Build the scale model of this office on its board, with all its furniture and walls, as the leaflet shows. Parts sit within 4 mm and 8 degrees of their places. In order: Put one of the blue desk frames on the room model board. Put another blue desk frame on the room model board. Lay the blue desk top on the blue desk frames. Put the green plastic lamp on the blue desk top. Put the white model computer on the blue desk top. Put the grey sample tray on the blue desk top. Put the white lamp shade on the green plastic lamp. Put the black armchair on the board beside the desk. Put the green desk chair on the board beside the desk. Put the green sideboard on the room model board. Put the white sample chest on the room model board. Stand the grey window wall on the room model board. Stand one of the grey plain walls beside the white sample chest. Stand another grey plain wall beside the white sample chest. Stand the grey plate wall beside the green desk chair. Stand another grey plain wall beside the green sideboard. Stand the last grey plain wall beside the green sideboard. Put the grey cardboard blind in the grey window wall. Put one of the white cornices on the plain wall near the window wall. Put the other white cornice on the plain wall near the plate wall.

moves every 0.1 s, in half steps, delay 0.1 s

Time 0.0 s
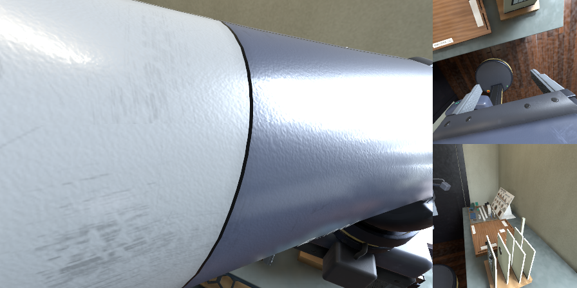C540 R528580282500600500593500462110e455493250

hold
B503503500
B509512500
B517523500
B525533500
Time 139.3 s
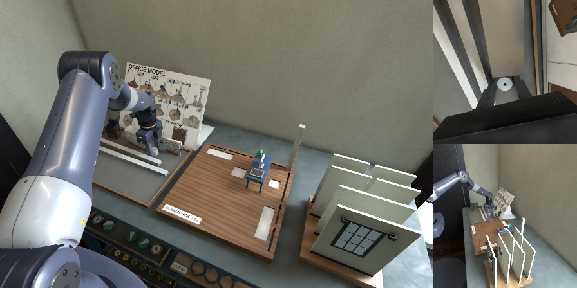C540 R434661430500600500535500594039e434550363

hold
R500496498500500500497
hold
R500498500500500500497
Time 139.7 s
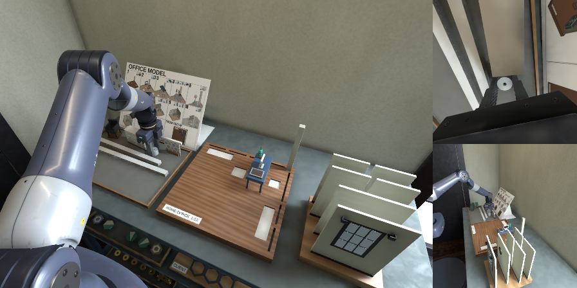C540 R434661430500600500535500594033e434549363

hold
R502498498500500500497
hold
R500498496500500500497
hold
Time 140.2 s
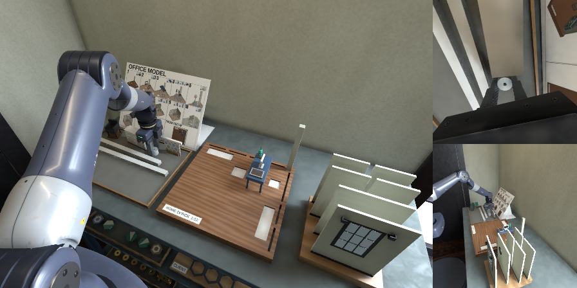C540 R434661430500600500535500594030e434550363

R500498498500500500497
hold
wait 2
R502482498
R502460496
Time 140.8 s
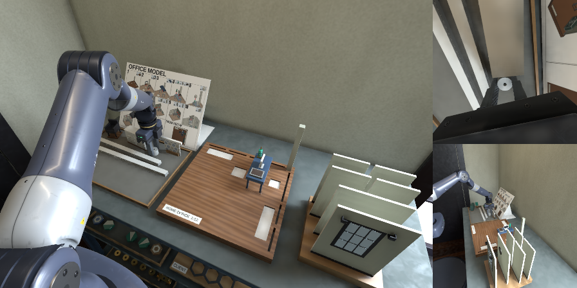C540 R434661430500600500535500594029e434549363

R502440498
R504428498
R514422495500506500500
R527424488500514500500
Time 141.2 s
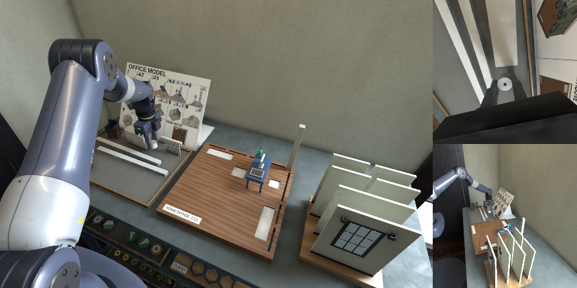C540 R435645430500600500536500593029e435539359

R542446479500524502500
R552468472500532502500
R558480470500534500500
R558482472500534500500
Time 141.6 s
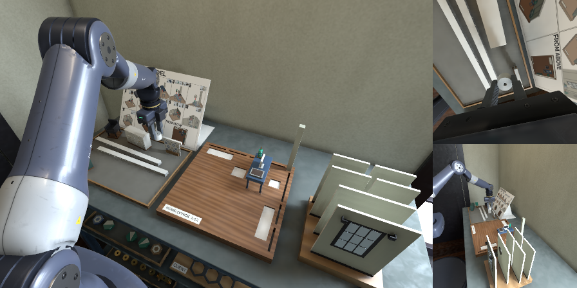C540 R444637425499600500553500585029e441531354

R558482474500532500500
R560482474500532500500
R560482476500534500500
R562484475500534500500
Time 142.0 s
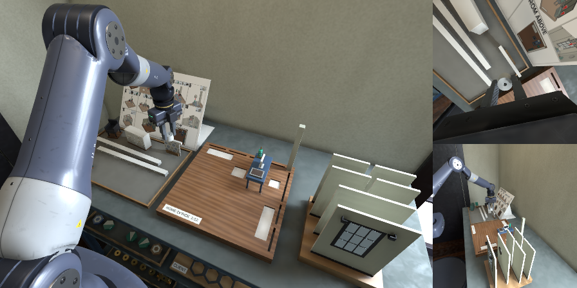C540 R457633420499600500573500569029e447527350

R558484474500534500500
R558482474498534500500
R556482474498534498500
R556482472500532498500
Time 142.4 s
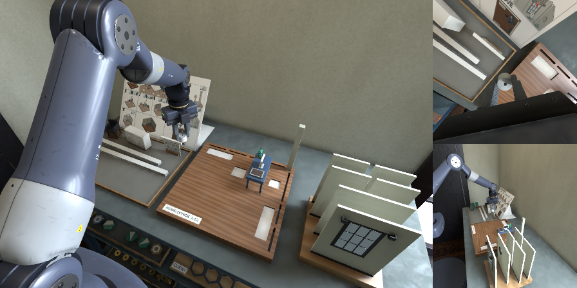C540 R470630415499600500588501547029e453524346

R558482470500534500500
R558484470500534500500
R558484472500534500500
R556482472500532500500
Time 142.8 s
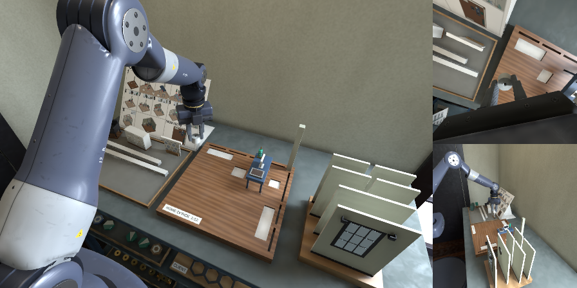C540 R483627408500600500597500523029e459521341

R556484472500532500500
R560486470500532500500
R568488473500532500500
R574494475500530500500
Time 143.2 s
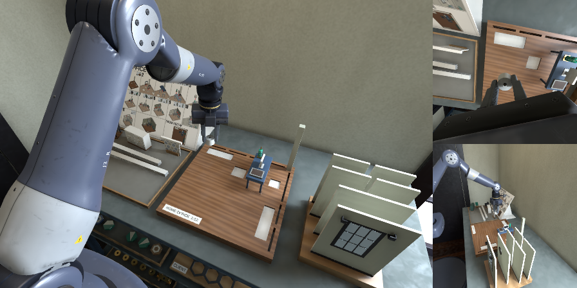C540 R496623402499600500600501498029e466520338

R574500477500526498500
R568500479500522498500
R560500480500520500500
R555502482500518500500
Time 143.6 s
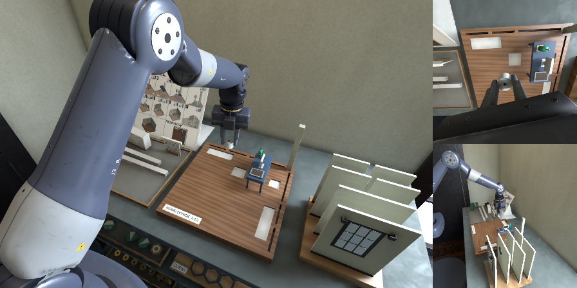C540 R512623398500600500598500479029e473523336

R553502484500516500500
R547502485500516500500
R541500487500514498500
R535498487500510498500
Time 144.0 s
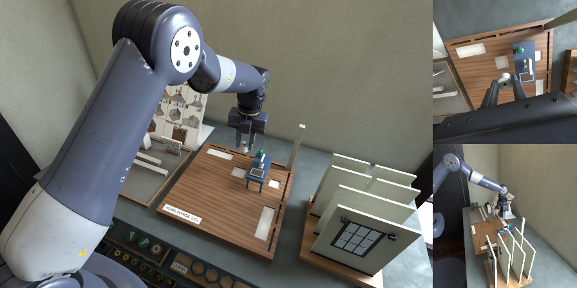C540 R523624395499600500594501466029e479526335

R529498488500508500500
R523498492500508500500
R516498495500506500500
R511500493500504500500
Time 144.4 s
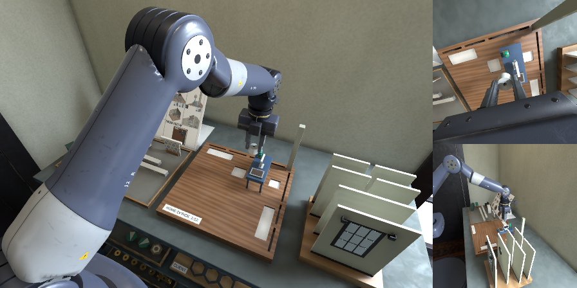C540 R529624393500600500592500460029e481527334

hold
R500498498
hold
hold
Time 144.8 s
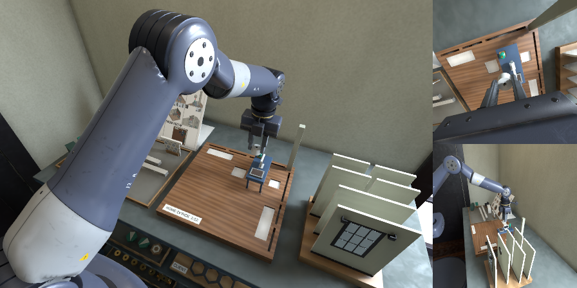C540 R530624392500600500591500459029e482527334

hold
R500498498
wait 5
R502500502
R506502506
R509502511
R513500513
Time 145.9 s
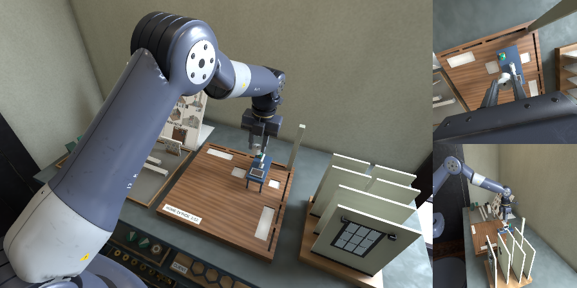C540 R531625393500600500591500459029e483530335

R513498515
R513500515
R511500515
R509500515
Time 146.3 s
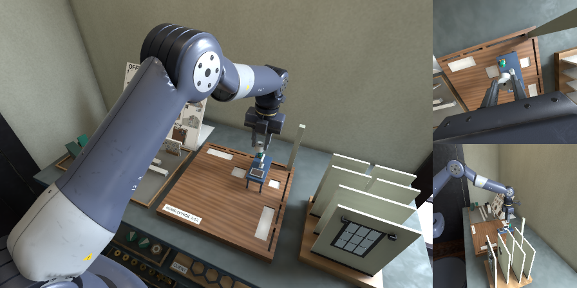C540 R534625397500600500591500459029e485534338

R509500513
R507502511
R507502509
R505502508502502498500
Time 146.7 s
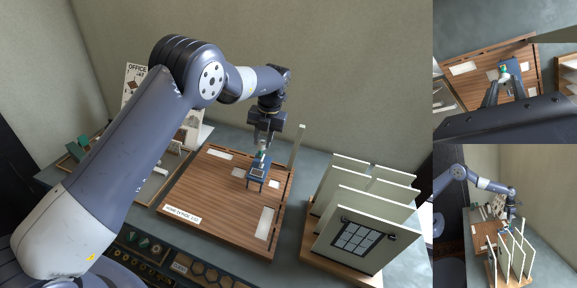C540 R536625400500600500591500459029e486538339

R502506504
R502506502500500500500
R502502502
R500500502
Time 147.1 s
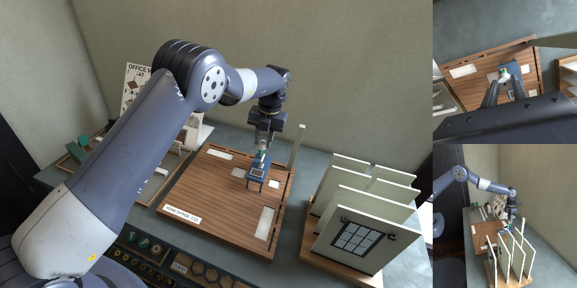C540 R537627401500600500591500459029e486539340

hold
R500500498
hold
hold
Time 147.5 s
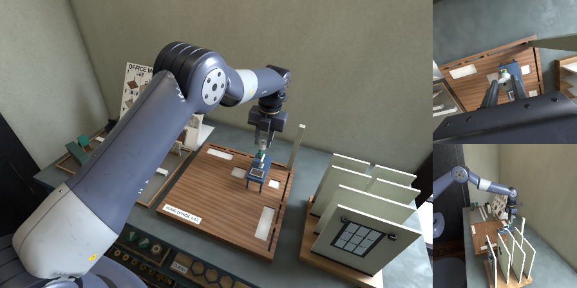C540 R537627402500600500591500459029e486540340

hold
hold
R498498498
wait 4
R498498498
hold
hold
R498500500
R498500502
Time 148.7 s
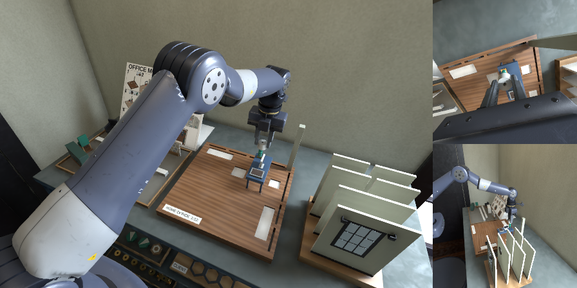C540 R537627402500600500591500459029e486539340

hold
R498498500
R498498500
hold
hold
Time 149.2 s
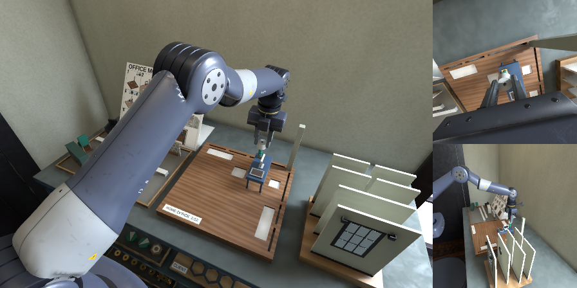C540 R537627402500600500591500459029e486540341

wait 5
R500498500
hold
R500500500
R500502500
R498502498
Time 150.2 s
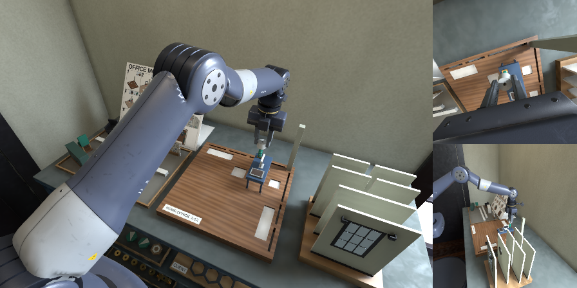C540 R537627403500600500591500459029e486540341

R498504496
R500504498
R500504498
hold
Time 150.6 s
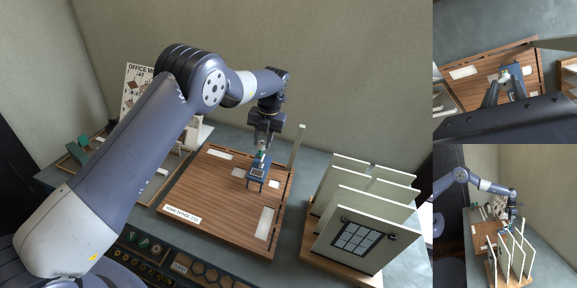C540 R537629403500600500591500459029e487541341

hold
hold
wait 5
R500502498
R500504498
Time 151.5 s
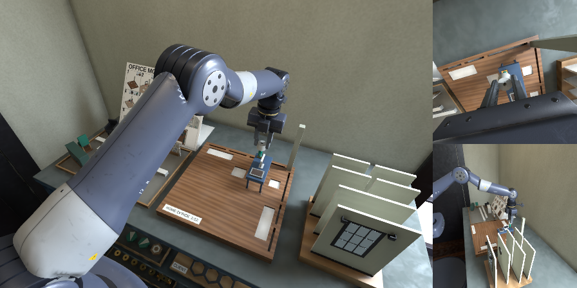C540 R537629402500600500591500459029e487541341

R500504498
R498504498
hold
R498502498
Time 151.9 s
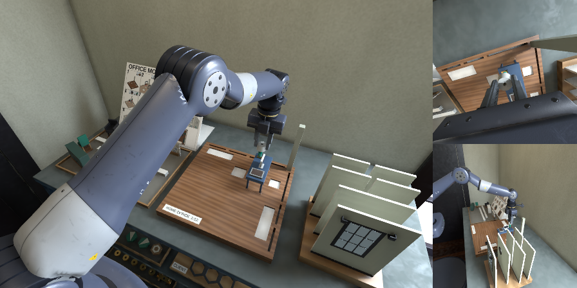C540 R537630402500600500591500459029e487541341

R500504498
R500504498
hold
hold
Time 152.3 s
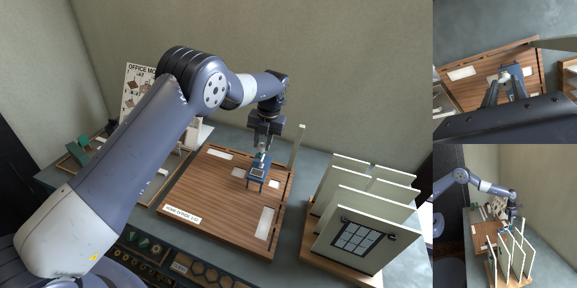C540 R537631402500600500591500459029e487541341

hold
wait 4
R500502498500500500515
R500500498
hold
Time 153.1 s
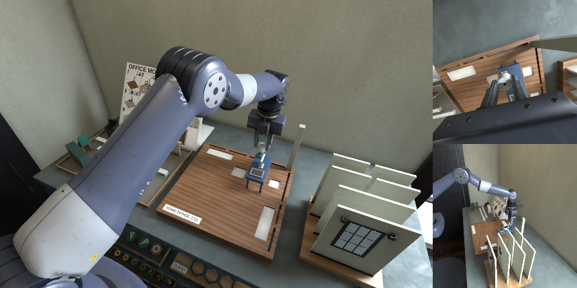C540 R537631402500600500591500459039e487542341

hold
hold
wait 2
R500484500
R496468500500500500524
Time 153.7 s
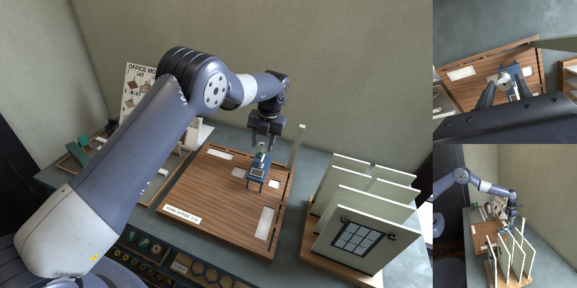C540 R537631402500600500591500459044e487541341

R476464498
R452472496500498500500
R430484497500496500500
R414498498
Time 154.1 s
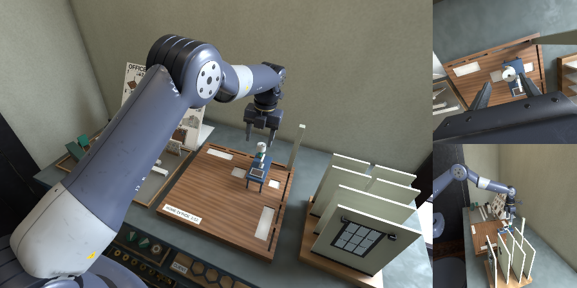C540 R528624402500600500592500460068e481533340

R408504495500498500500
R412506497500496500500
R415504506500496502500
R418502518500496502500
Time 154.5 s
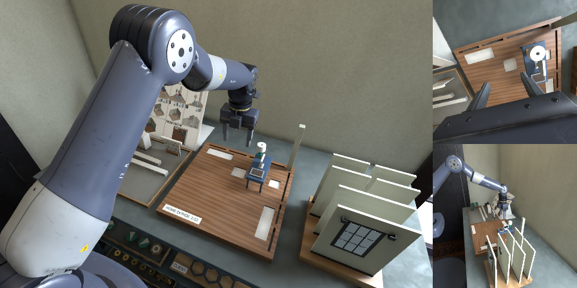C540 R510625403500600500593500462068e471525339

R420502524500496500500
R418502526500496500500
R414504524
R414504524500496502500
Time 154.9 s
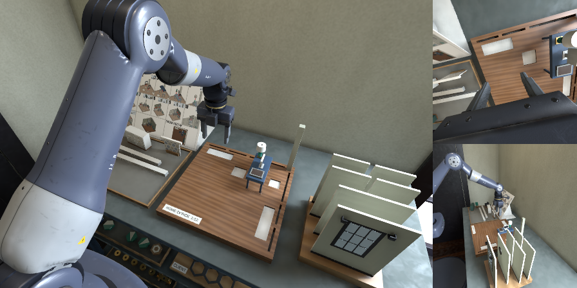C540 R490626409500600500594500465068e462523343

R418506524
R420506524500496500500
R420506524500496500500
R420506522502496500500
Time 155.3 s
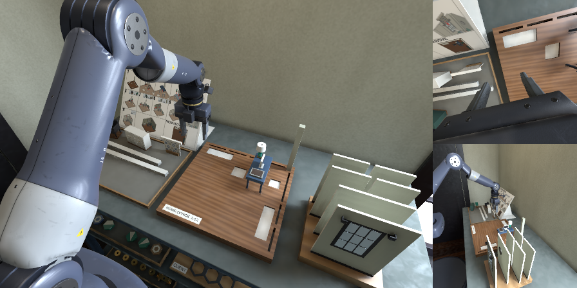C540 R472628415500600500595500468068e453524346

R424506518502496500500
R433504517
R449502514500498502500
R465500509
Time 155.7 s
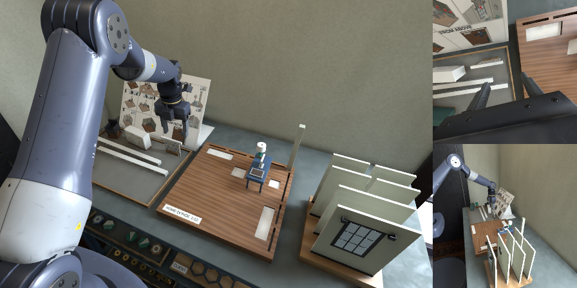C540 R458629419500600500595500470068e446525349

R482500503
hold
R500498498
hold
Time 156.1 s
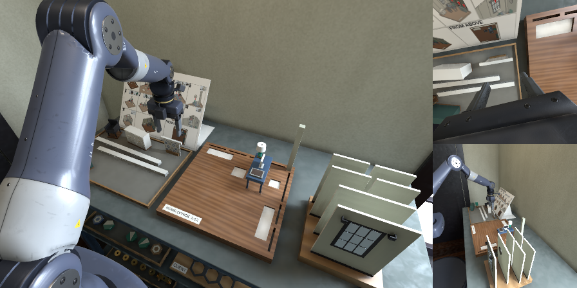C540 R455629421500600500595500470068e445526349

B500501500
B500509500
B501524500
B502539500
B502547501
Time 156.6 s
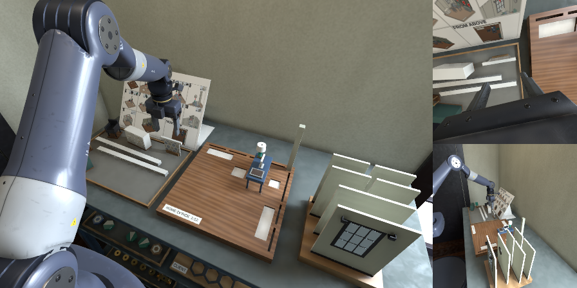C540 R449629423499600500595501470068e436526353

B501547501
B501541500
B501528500
B501512500
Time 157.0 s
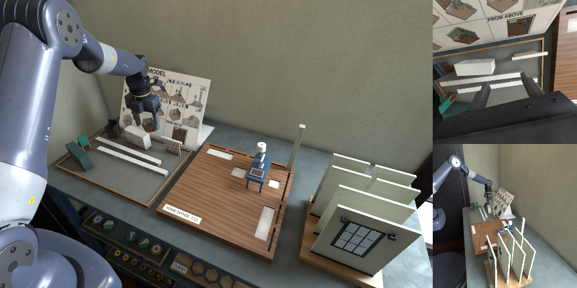C540 R430629431500600500595500470068e420526360

hold
hold
hold
hold
